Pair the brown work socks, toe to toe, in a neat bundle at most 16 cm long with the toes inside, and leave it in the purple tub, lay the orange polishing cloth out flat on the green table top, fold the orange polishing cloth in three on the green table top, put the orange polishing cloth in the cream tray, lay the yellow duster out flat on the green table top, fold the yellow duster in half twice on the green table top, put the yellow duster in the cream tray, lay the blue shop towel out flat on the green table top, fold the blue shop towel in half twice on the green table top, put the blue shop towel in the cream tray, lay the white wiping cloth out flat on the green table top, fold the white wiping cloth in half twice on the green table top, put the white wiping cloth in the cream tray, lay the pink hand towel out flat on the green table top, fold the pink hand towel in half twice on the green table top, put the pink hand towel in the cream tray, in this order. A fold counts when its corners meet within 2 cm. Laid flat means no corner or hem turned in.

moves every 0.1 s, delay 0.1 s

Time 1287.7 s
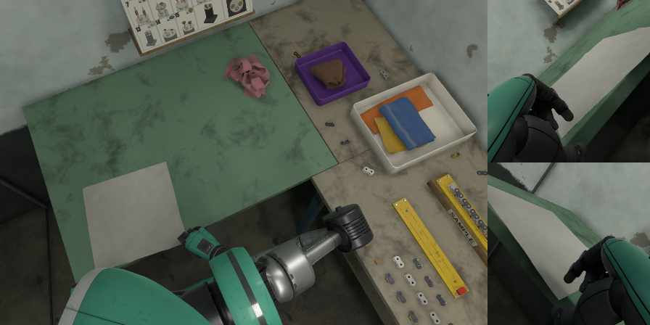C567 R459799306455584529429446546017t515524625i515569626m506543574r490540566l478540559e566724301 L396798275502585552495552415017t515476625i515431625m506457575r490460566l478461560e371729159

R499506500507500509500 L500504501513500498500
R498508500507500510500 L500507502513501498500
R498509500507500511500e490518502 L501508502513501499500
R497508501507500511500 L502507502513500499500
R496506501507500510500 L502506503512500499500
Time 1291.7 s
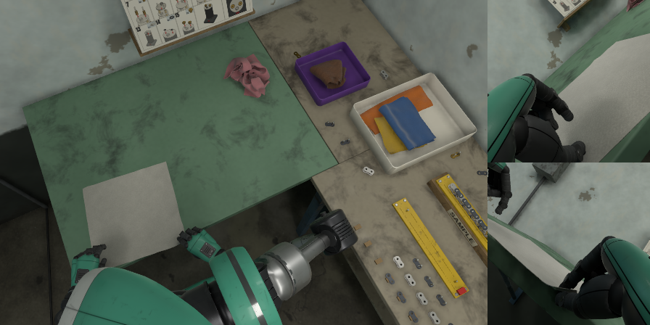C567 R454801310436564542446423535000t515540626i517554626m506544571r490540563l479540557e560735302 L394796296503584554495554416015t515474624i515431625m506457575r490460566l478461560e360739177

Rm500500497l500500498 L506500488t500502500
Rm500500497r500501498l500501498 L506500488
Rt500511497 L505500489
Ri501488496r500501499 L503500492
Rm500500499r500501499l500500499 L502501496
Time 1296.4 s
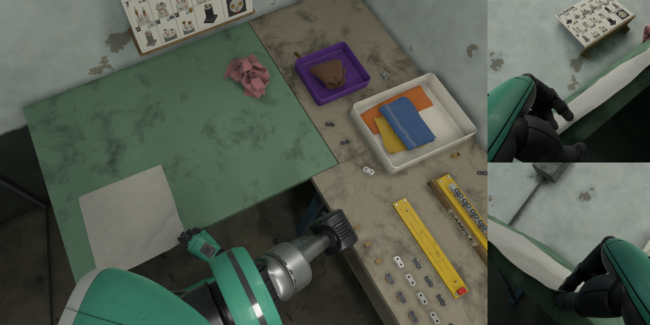C567 R454801310436564542446423535000t515539626i517551625m506544567r490542559l478541554e560735302 L396803280504564576497577436017t515476625i515432625m506457575r490460566l478461560e367738168

L498493503
hold
L499497502
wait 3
L501498502t500499499i500501500
L501497504t500494499i500503500m500500499r500500499l500500499
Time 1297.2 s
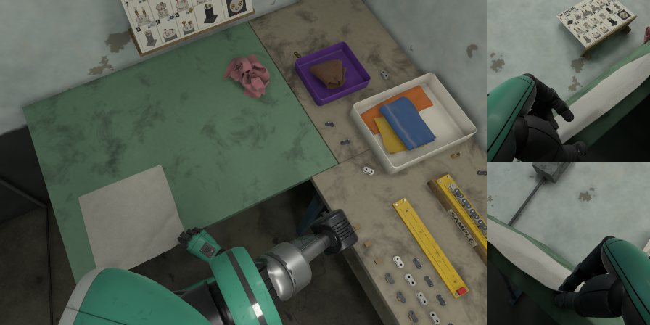C567 R454801310436564542446423535000t515539626i517551625m506544567r490542559l478541554e560735302 L396801280504564576497577436016t516475625i515432625m506457575r490460566l478461560e367737167

L501496505t500498500i500501500m500499500l501500500
Lt500498500i500502500
L500498501t500494499i501506499m500500498r500500498l500500499
L500498500t500496500i500504500m500501500r500500501l500501500
L500498499t499497500i499503500m500500501r500500501
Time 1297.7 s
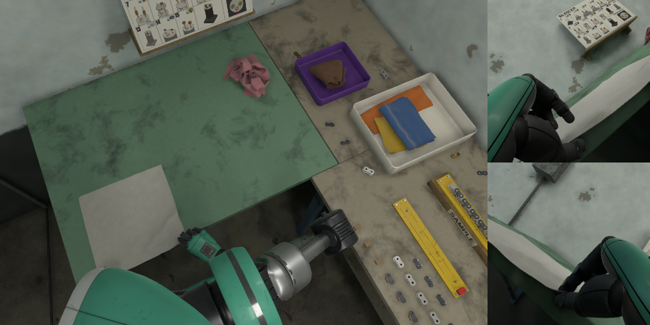C567 R454801310436564542446423535000t515539626i517551625m506544567r490542559l478541554e560735302 L396800282504564576497577436007t516469624i516437625m506456573r490460565l479461559e367737168

Lt499498501i499502501l500500501
L500500498t499497500i500504500
L499500498t500496500i501505500
L499501498t500495500i501505500
L499501499i500505500
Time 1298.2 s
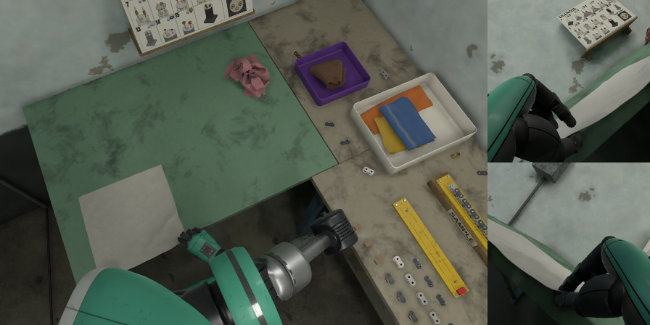C567 R454801310436564542446423535000t515539626i517551625m506544567r490542559l478541554e560735302 L396800281504564576497577436000t515464624i516442625m506456575r490460566l478461560e366737167

Lt500496500i500505500
Lt500495500i501505500
Lt500495500i501506499
Lt500493499i501507498
Lt500495498i500506498
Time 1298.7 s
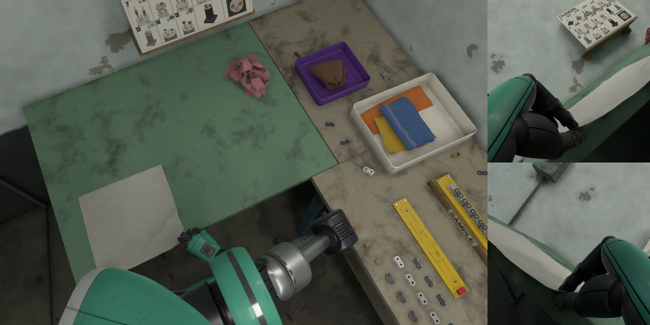C567 R454801310436564542446423535000t515539626i517551625m506544567r490542559l478541554e560735302 L396800281504564576497577436000t515461625i516446626m506456575r490460566l478461560e366736167

Lt501490497i502510497m500500497r500499498l500500498
Lt501492497i502508497r500500497l501500497
Lm500500497r500500497
Lm500500497r500500497l501500497
L500501501t500488497i500507497m500500497r500500497
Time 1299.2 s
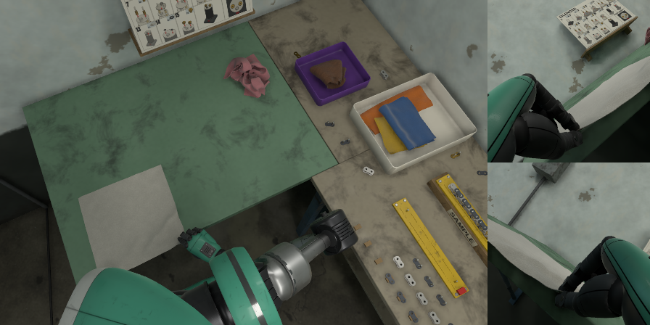C567 R454801310436564542446423535000t515539626i517551625m506544567r490542559l478541554e560735302 L396800281504564577497577436000t516463625i518449625m506456571r490460563l479461557e366736167

Lm500500497l500499498
Lr500499498
Lm500500498l500499499
hold
hold
hold
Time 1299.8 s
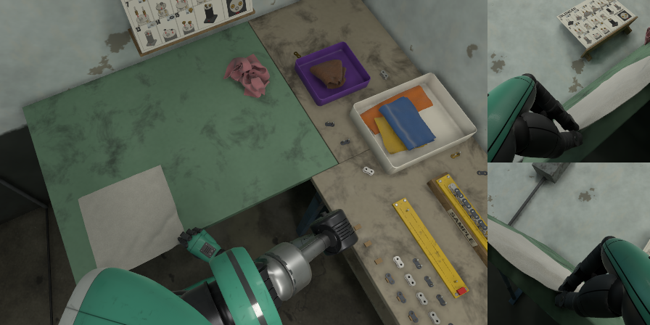C567 R454801310436564542446423535000t515538626i517551625m506544567r490542559l478541554e560735302 L396800281504564576497577436000t515462626i517449625m506456567r490459560l479460554e366737167

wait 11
Le494497505
Le489496509
R500499501 L499498501
R499495501499500499500 L499495501498500500500
R499491502499501498500 L500491501
R498488502499501498500l501500500 L500488502497500500500i501507498
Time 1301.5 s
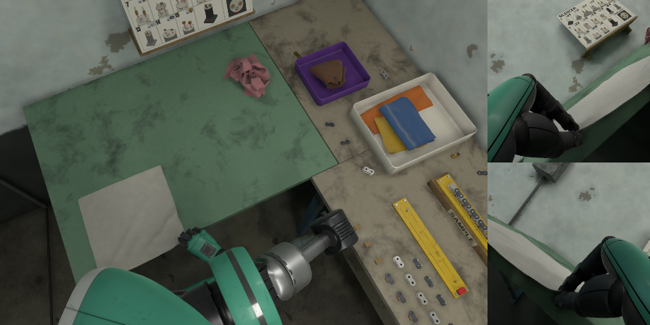C567 R454800310436565541445424535000t515538626i517551625m506544567r490542559l478541554e561734302 L396799281504566575497576435000t515462626i517449625m506456567r490459560l479460554e363734169

R498486504497501496500 L498487504495498501500
R496483507495502493500 L497484508491497501500e499491494
R495482510493503491500m500500499r500500499l500500499 L497482511489496500500t501487497i502509497
R494481511493503490500t501512496i501492497 L496480513488497500500r500499499l500500499e505498493
R493480513493503491500 L496479515489497500500m500500499e497497501
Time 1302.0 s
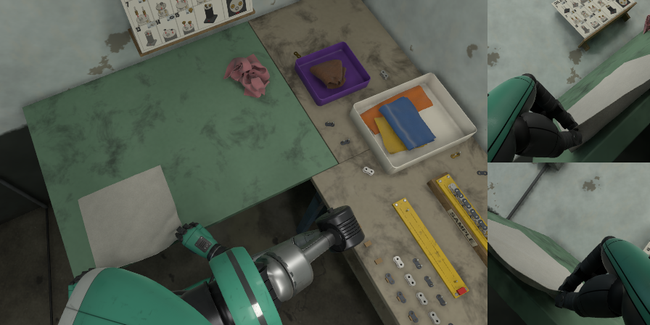C567 R452793313445575538439433543000t515538626i517551625m506544566r490542559l478541553e564727303 L394792284501575566499566425000t515461626i517448626m506456567r490459560l479460554e364731166

R493480515493503491500m500500501l501500501 L495478518489498500500t501487496i501511496r500499498
R491479518493504490500r500500501 L494478520488497500500t501486496i501512496m500499498l500499499
R491480519491504488500 L492481520485496500500t501486495i501513495m500499498r499499498l500499498
R490479519489505487500t501514496 L491482520482495500500i502514495m500499498
R491480520488505486500t501515496i502491497m500500499r500500499l500500499 L491482521481494499500t502485495i503516494r500499498
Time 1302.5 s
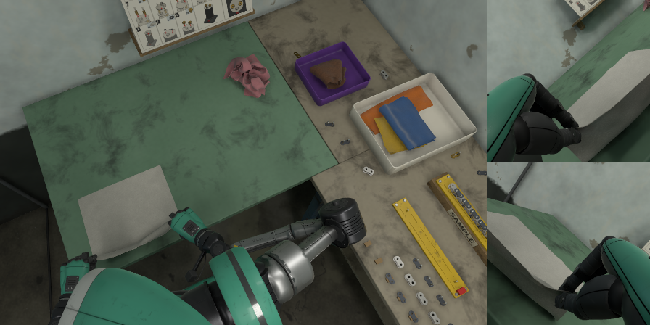C567 R449783321462588530431452555000t515538626i517550625m506544567r490542559l479540554e562722308 L391782293498587549504549413000t514459626i516447626m506455564r490457557l478459552e350726180

R490481520487505486500t501516495i502490496r500501498 L492481522481494498500t502484495m500500499
R490481521487505486500t501517495i502488495m500500498l500501498 L492481524481495498500
R489482521488505487500t501518495i502486495m500500498r500501498 L492482523482496499500
R493488513492503491500t501519494i502486494m500500498 L496488515488498499500
R497495505t501517495i501487495l500501499
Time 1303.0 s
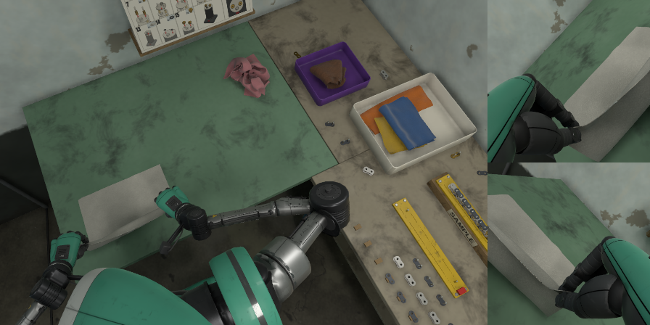C567 R444774331486598514429480568000t515539626i518551626m506544564r490543557l479541552e553721317 L386773303497598519513519403000t515459626i517447626m506455563r490457556l478459551e348735197

Rt501514495i501487495m500501499r500501499 L501499500
Rt502510497i502490497
Rm500500501r500499501l501499501 L500499500500500500500
Rm500499503r500499502l501499502
Rr500499502
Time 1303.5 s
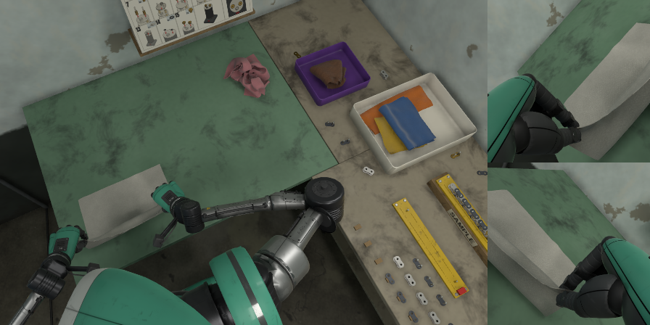C567 R444773331487598512429482568000t514540626i517553626m506545564r490542557l479542552e553721317 L387773303497599517513517402000t515459626i517447626m506455563r490457556l478459551e348735197

Rt501512497i501490497l500499501
Rt501511497m500500501
Rr500500501
Rl500500501
hold
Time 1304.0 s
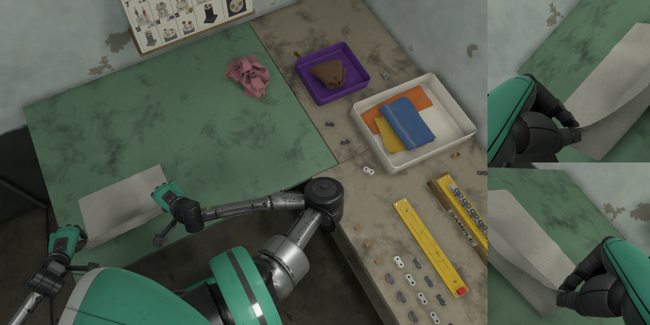C567 R444773331487598512429482568000t514540626i516552626m506544567r490542559l478540553e553721317 L387773304498599517513517402000t515459626i517447626m506455563r490457556l478459551e348735197

hold
hold
hold
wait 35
R500499501499500499500 L499499501499500500500
R496496508496502496500e490496509 L497496507494498499500
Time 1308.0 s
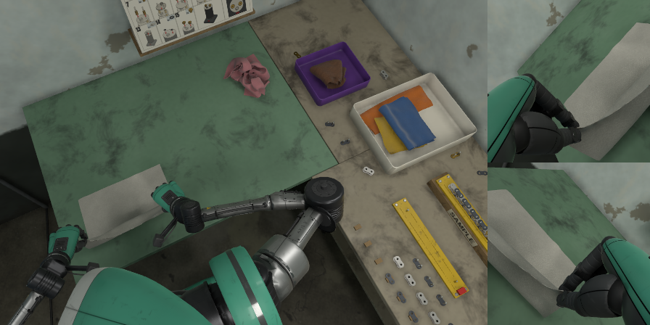C567 R444773331487598512429483568000t513540626i516552626m506544567r490542559l478540554e553721318 L387773304498599517513517402000t515459626i517447626m506455563r490457556l478459551e348735198

R492493516492504493500 L494493514489496498500
R490492521489504490500 L493492519486496497500
R490494521488504490500t502513496i502489496r500500499l501500499 L493495520485496497500
R490495521489504490500t502511497i502490497 L493496520485496498500
R490498520489505490500 L493497519486495498500
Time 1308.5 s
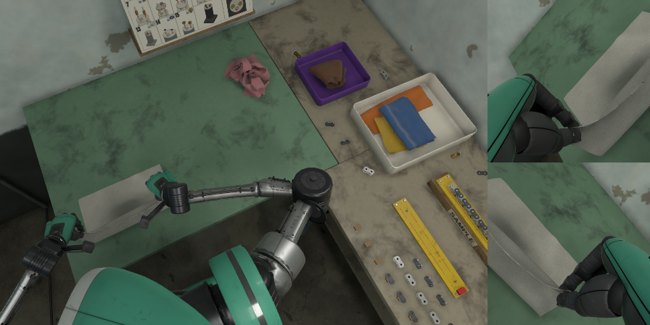C567 R441771338501600497432503573000t513540626i517552626m506544567r490542559l479540554e541720325 L384770310501600497520496402000t515459626i517447626m506455563r490457556l478459551e350741216

R490500521490505491500i501491497 L492499520487495498500
R490503521491505492500i501490497 L491503522488495497500
R490507522491504493500r500500501l500500501 L490507523489496497500
R490510523491504493500 L490510523489495497500
R491511522491505493500 L490511522489495497500
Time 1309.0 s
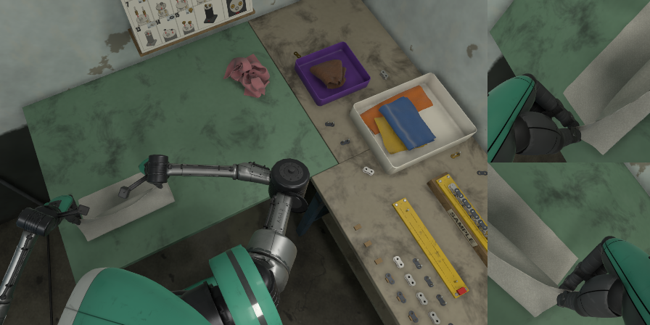C567 R436772348515597479440526576000t513540626i517553626m506544567r490542559l479540554e527721330 L379772320507597475526474407000t515458625i517446626m506455563r490457556l478459551e355742234

R491512520492505493500 L491511520490496497500
R493512518494503495500 L492512517492497498500
R493512516496501497500 L493512515495499499500
R494512514497500498500t503511497r500500499 L494513514496500499500
R494513513497500498500 L495513513497500499500
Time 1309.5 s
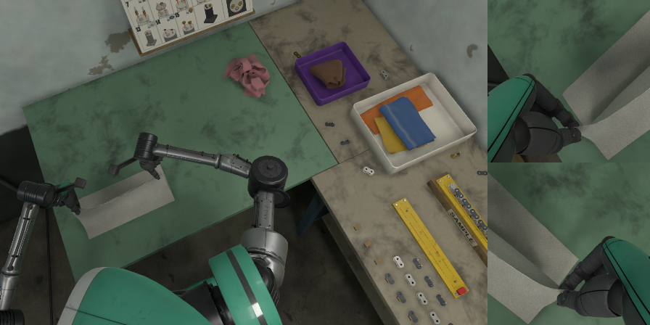C567 R432778357523591466447540575000t513541626i516553626m506544567r490542560l479540554e516723332 L375778329513591461529459414000t515458625i517446626m506455563r490457556l478459551e359741246

R495514513497500498500t502510497 L496514512497500499500
R495514512497500497500 L495514512496500499500
R495514511497500497500 L496513511496500499500
R495513510497500498500 L495512511497500499500
R496512510498500499500 L496513509498500500500
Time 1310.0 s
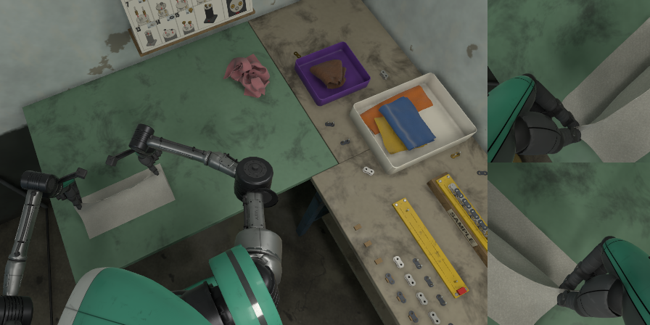C567 R430785363527588461449548572000t513541626i516553626m506544567r490542559l479540554e507725332 L373785335516588455528452417000t515458625i517446626m506455563r490457556l478459551e364740253

R497512509 L497512508
R497512508e490500500 L497511508
R496512507500500500500 L497511508500500500500
R496510507 L497511507499500500500
R497509506499500499500 L498510506
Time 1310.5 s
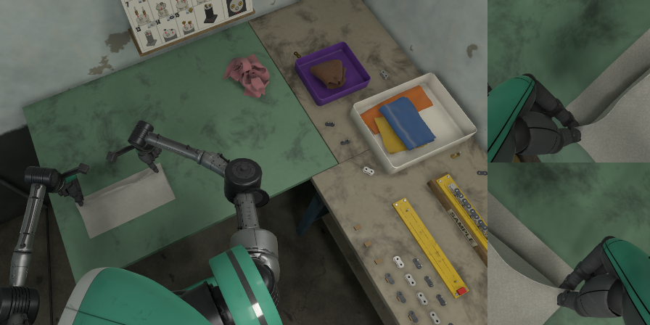C567 R428791368528587459450549571000t513541626i516553626m506544567r490542559l479540554e501725331 L371791339516587453528450418000t515458625i517446626m506455563r490457556l478459551e367739257

R498508506 L498508505
R498508505 L498508505
R499507504 L498507504
R499506503 L498507503
R499505503 L499505503
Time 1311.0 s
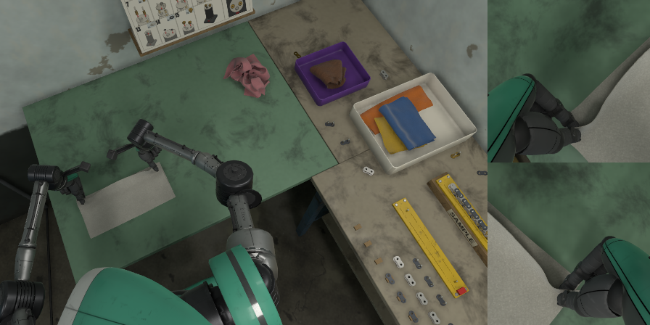C567 R427796370529586458450551570000t513541626i516553626m506544567r490542559l479540554e497726330 L370795341516587452528450418000t515458625i517446626m506455563r490457556l478459551e369738260

R499505503 L499505503
R500503502
hold
hold
hold
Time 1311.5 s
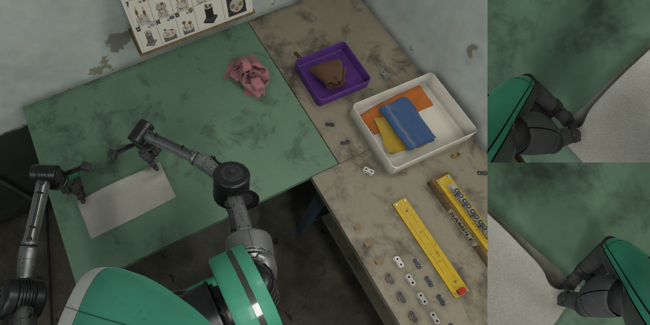C567 R427797371529586459450550571000t513541626i516553626m506544567r490542559l479540554e495727330 L370797342516587453528450418000t515458625i517446626m506455563r490457556l478459551e370738261

hold
hold
hold
L500499499
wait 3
R502498497t502508498i501491497m500500501r500500501 L501498497t501487495i501515494r500500501
R503497495t502505498i501494498m500499504r500500502l500500502 L502497494t501492497i500510497m500501504r499500503l500501501
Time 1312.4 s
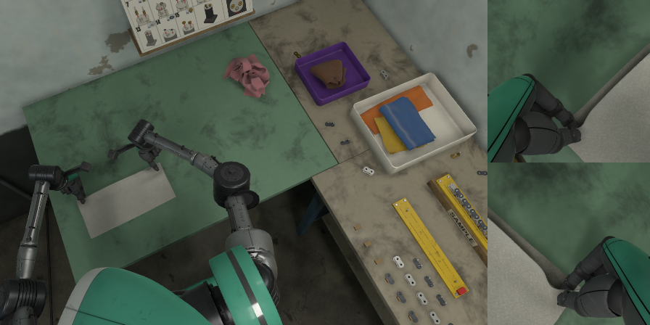C567 R427797371529586459450550571000t513541626i516553626m506544567r490542559l479540554e496727330 L370796342516587453528450418000t514458625i517446626m506455563r490457556l478459551e370738260

R504497494t502497499i500503499m500500506l500499504 L503496494t501504499i500499499m500501509r500504506l501502506
R503497496t502500499i500500499m500500506r500498504l500500503 L502496495t501501499i500500499m500499508r500503508l501502505
R501497497t502495499i499506499r500498504l500500502 L501497497t501507499i499494499m500500506
Rt501497499i499503500l500500502 L500498499t501503500i500497500m500501503r500499503l500500502
R499498501t501492499i499508500r500500502 L499499501t501507500i499493500m500501501r500500502
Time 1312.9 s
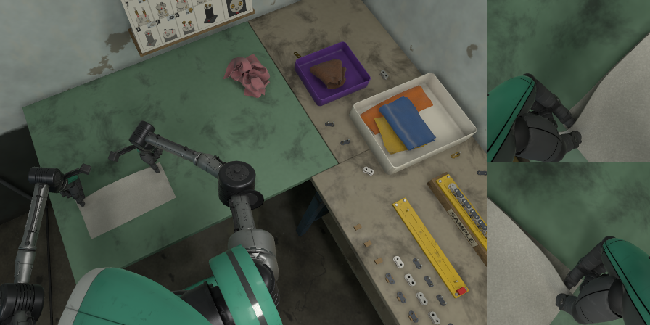C567 R428796369529586459450550571000t515537624i516557625m506544574r490540564l478540558e499727330 L370795340516587453528450418000t515464624i516443625m506456573r490460565l479461557e368739258

R499498503t500496500i500503500 L498498504t500503500i499497500m500500501l500500502
R497498506t500492500i499507500l500499501 L497499506t500508500i499492500l500500502
R496499508t500496500i500504500 L497499508t500502500i500498500
R496499509t500494500i499507500 L496499508t500506500i500493500
R496498508t500497500i500503500 L496498508t500502500i500498500
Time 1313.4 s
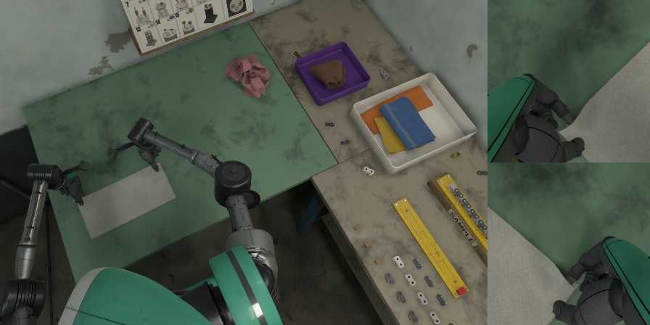C567 R427795372529586458450551570011t515528624i515565625m506544574r490540566l478539560e495726330 L369795343516587452528450418010t515471624i515436625m506456574r490460566l478461559e370737261

R497495506t500496500i500504500 L496495506t500505500i500495500
R498492505 L497492505t500502500i499498500
R498487504 L498487504500500500500t500503500i499497500
R498485503 L499484504i500499500
R499488502 L499489502i500499500
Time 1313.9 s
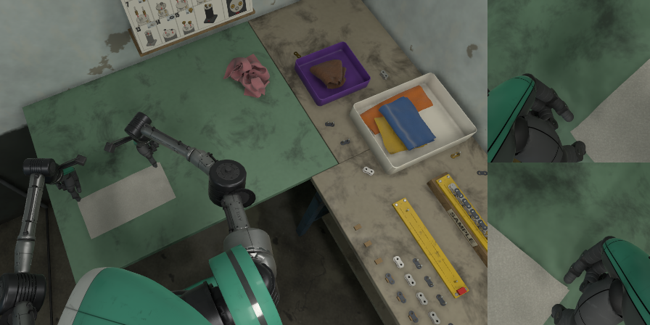C567 R425791375528586459450550571017t515525624i516569625m506544574r490540566l478539560e493724330 L367790346516587452528450418017t515475624i515431625m506456574r490460566l478461559e370734264

L500495501
hold
hold
hold
R503498493502502501500 L501496497502507500500
R506495487504503503500 L501493494505514500500
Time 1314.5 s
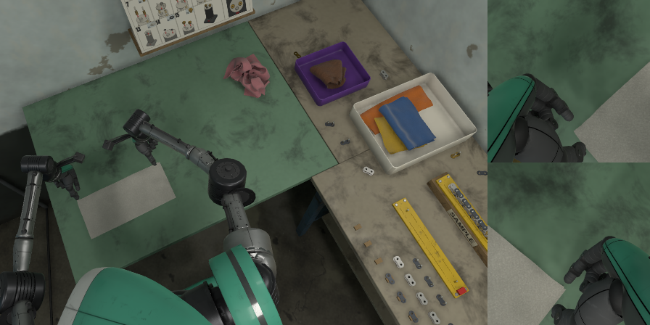C567 R425789375528587459450550571017t515525624i515569625m506544574r490540566l478539560e494723331 L367789346516587452528450418017t515476624i515431625m506456574r490460566l478461559e370734264

R509495484506504503500 L501492492506518500500
R509494483505504503500e531500503 L501494492506518500500
R508496483505504503500 L501495493506519500500
R507497484505504503500 L501497493506519499500e487503485
R507498484504504503500 L501496494506518499500
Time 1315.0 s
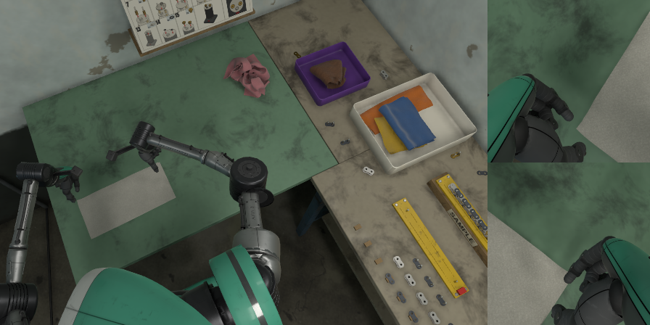C567 R429787367521592466453540579017t515525624i515569625m506544574r490540566l478539560e510724332 L367786343501591459500459409017t515476624i515431625m506456574r490460566l478461559e364737256

R507498484504504503500 L501497494506518500500
R507498484505504503500 L502498494506518500500
R507500483505504503500 L502499494506518499500
R507500483504504502500 L502500495505518498500
R507501482504505502500 L502502495504517497500
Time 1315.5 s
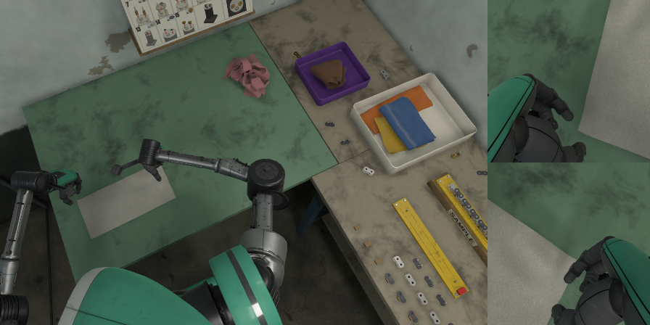C567 R432787359513595473457530585017t515525624i515569625m506544574r490540566l478539560e520726331 L368785340490595471471469410017t515476624i515431625m506456574r490460566l478461559e360739250

R507503481504505502500 L503504496504517497500
R506504480504505502500 L503505496504517497500
R506506480504505501500 L503507496504517497500
R505506480505505501500e507502497 L503508496504517497500
R505508482505505501500 L503509496504517497500
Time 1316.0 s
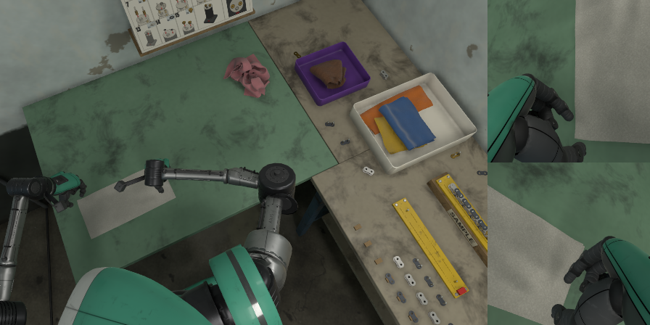C567 R435789350508597479464523590017t515525624i515569625m506544574r490540566l478539560e525728329 L369788339488597481443477421017t515476624i515431625m506456574r490460566l478461559e359740247

R503508485504504502500 L502508497504517497500
R503509488504504502500 L502509497504518496500
R502508492504505502500 L501509498504516497500
R502508496 L501509499502511498500
R501508499501501500500 L500509500
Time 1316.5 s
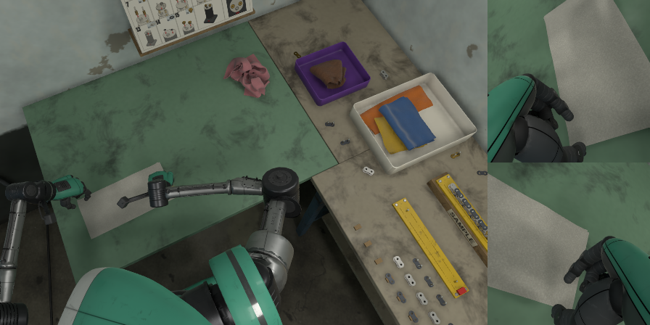C567 R436793344503599486471514595017t515525624i516569625m506544574r490540566l478539560e527730327 L370792338488599491422485439017t515476624i515431625m506456574r490460566l478461559e360741247

R500509500 L500508500
R500508500 L500508500
R500507500 L500507500
R500506500 L500507500
R500505499 L500505500
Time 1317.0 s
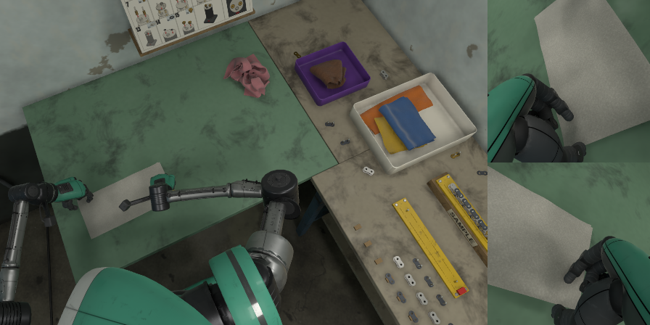C567 R437797344504599486471514595017t515525624i515569625m506544574r490540566l478539560e527732326 L370797338489599491421486441017t515476624i515431625m506456574r490460566l478461559e362742248

R500504499 L500503500
hold
L500501499
Ri499501501
hold
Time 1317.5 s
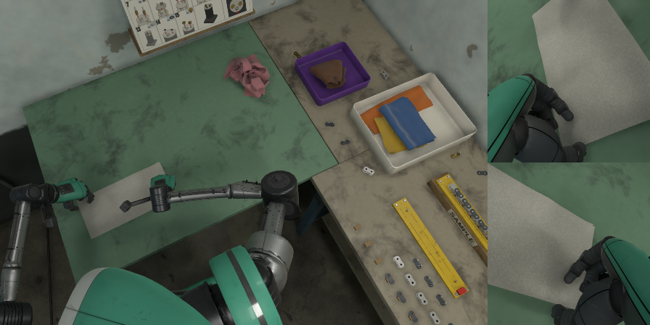C567 R437798344504599487471513595017t515525624i515569625m506544574r490540566l478539560e527732326 L370798338489599491421486441017t515476624i515431625m506456574r490460566l478461559e362742248

hold
hold
R501502503499497500500 L500500497500497500500
R501502506500495500500i500502500 L501500493500494500500
R500502509500492500500 L502500489500492500500
R500501511500491499500 L504500488500491500500
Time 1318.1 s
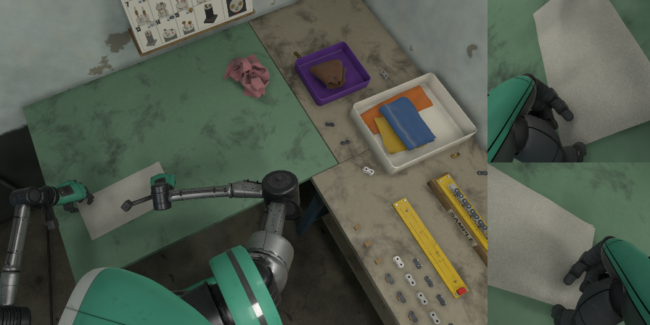C567 R436798346504599487465513593016t515524624i515566625m506544574r490540566l478539560e528732326 L371798335489599491425486436017t515476624i515431625m506456574r490460566l478461559e360744244

R500501513499490499500i500505501 L504500487500490500500
R499501513499489500500 L505500486500489500500
R498501513500488500500i499505501 L506500485500488500500
R497501513500488500500i499506501 L508500484500488500500
R497502513500487500500 L509500482500487500500
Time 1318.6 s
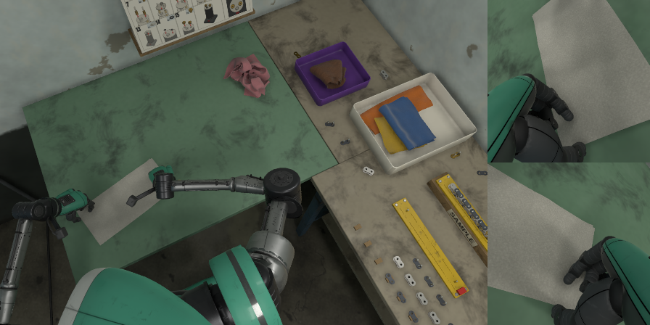C567 R435798352507599488448514584016t515524624i515568625m506544574r490540566l478539560e528729327 L374798328491599489439486422017t515476624i515431625m506456574r490460566l478461559e358747233

R496501513500486500500i499506501e499493504 L511500482500487500500
R495502513500486500500 L512500482500486499500
R494502513500486500500i499506501 L513500482500486499500
R494502512500485500500 L514500481499485500500e496500479
R493502511500485500500 L516501480499485500500
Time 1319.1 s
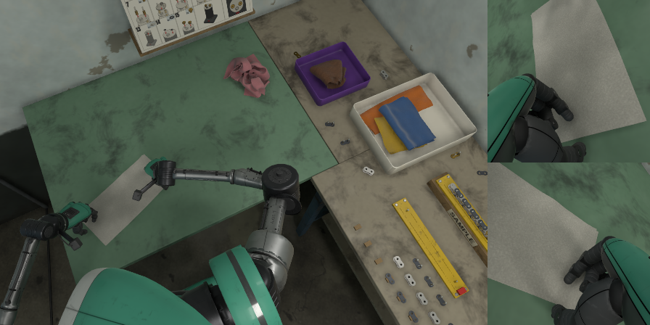C567 R433798358510599491429513569017t515524624i515569625m506544574r490540566l478539560e527727329 L380798318494599488460486410017t515476624i515431625m506456574r490460566l478461559e356748221

R492502510499485500500 L517501480499485500500
R491502508499484500500 L518500481500485500500
R491502507500484500500i500506501 L520500481500485500500
R491502506500484500500 L520500481500484500500
R490502504500484500500 L521501482499484500500
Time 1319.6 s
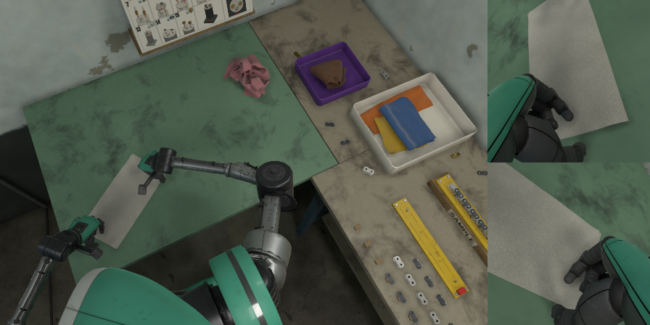C567 R428798362512599493413513548017t515524624i515569626m506544574r490540566l478539560e522726330 L390798308498599487485487402017t515476624i515431625m506456574r490460566l478461559e357750212

R490502502500484500500 L522501484499485500500
R489502501500485500500 L523500484499486500500
R489502500499485500500 L523500485500486500500
R489502498499485499500 L523500486500486500500
R489502496500486499500 L522501487500486500500
